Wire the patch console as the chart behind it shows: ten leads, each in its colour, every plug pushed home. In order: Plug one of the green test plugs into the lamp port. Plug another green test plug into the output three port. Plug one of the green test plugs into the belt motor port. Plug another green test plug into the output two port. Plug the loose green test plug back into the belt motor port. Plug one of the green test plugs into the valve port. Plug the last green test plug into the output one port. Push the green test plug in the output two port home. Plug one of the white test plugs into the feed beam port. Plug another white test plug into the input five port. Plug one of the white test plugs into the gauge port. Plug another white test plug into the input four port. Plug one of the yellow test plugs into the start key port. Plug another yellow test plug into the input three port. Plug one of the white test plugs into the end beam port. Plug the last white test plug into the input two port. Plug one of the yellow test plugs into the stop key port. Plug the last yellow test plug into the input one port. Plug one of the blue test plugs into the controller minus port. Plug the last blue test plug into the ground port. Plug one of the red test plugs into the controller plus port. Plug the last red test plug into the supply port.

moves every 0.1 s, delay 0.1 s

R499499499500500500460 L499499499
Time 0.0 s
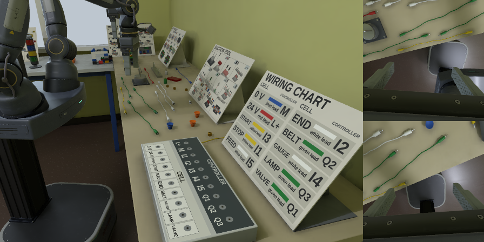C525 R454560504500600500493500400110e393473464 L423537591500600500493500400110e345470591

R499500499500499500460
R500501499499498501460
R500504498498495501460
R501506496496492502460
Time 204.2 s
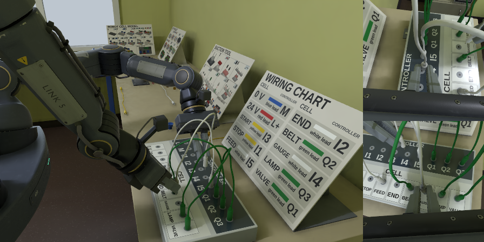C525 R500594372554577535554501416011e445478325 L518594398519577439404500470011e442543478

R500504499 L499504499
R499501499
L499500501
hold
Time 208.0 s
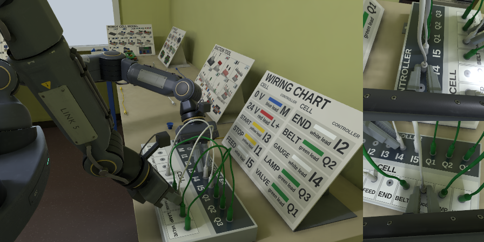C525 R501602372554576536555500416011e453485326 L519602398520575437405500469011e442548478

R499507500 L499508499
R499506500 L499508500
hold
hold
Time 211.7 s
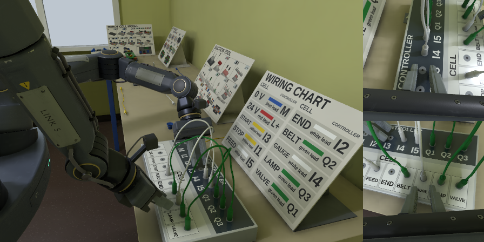C525 R493600367554576536555501416022e447482321 L515601409520576438405500469022e437548485

R487481493 L492485525
R488478494500500500500 L492479526e488492514
R489477494 L492473526
R490478494 L492471526
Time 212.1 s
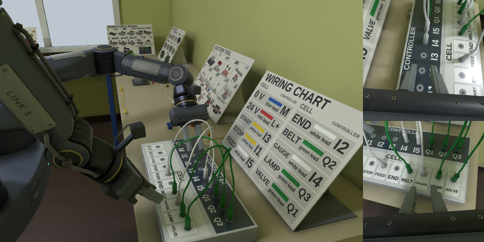C525 R489591364554576536555501416026e437475318 L512594420520576438405500469026e431544491

R491480494 L491473525
R492482495 L491476521
R495487496 L494483514
R496491497 L497489509
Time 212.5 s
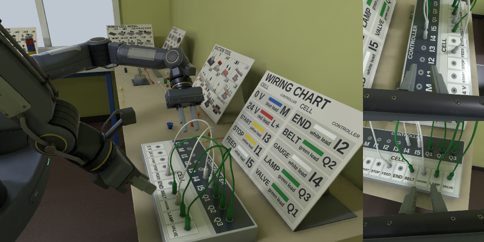C525 R486584362554576536555501416026e426471314 L509584428520576438405500469026e426538496

L498495504
hold
hold
hold
hold
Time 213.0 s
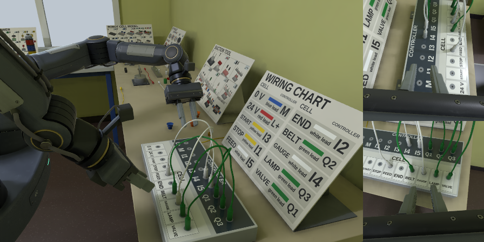C525 R485583362554576536555501416026e425471314 L509583430520576438405500469026e425538496

hold
hold
L500499499
hold
R500499499
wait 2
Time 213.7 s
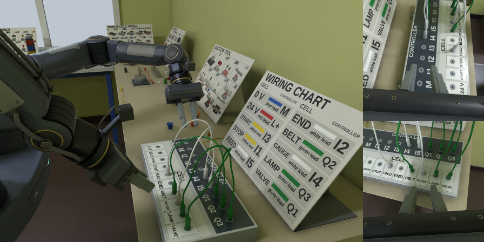C525 R486583362554576536554501416026e425471314 L509583429520576438405500470026e426538496

B500503500
B500509500
B499517500
B499524500
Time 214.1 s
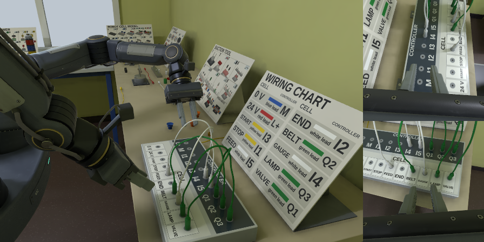C525 R485583364554576536555501416026e424471315 L509583431520576438405500470026e425538497

B499531500
B499538501
B498545501
B498550501
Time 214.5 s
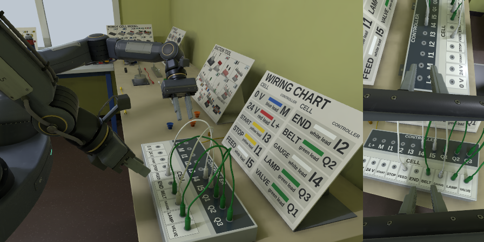C525 R480583380554576536555501416026e419471332 L504583447520576438405500469026e420538514

R498499501 L498499501 B498554501
B497560501
B497564500
B497567500
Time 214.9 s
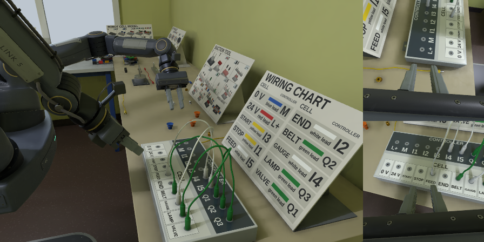C525 R473583403554576536555501416026e412471355 L496583471520576438405500469026e412538537

B498571501
B497572501
B497574501
B497575501
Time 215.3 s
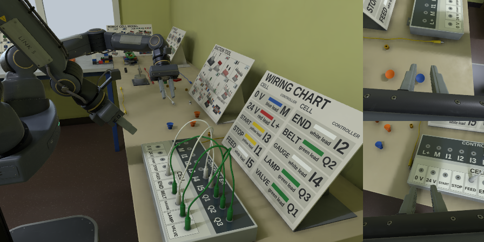C525 R465583428554576536555501416026e405471376 L488583496520576438405500469026e405538558

B497577501
B497575501
B497574501
B497572501
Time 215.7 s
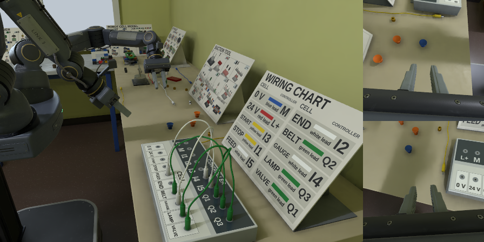C525 R455583459554576536555501417026e396471407 L478583527520576438405500469026e395538589

B497570501
B497568501
B498562501
B498560501
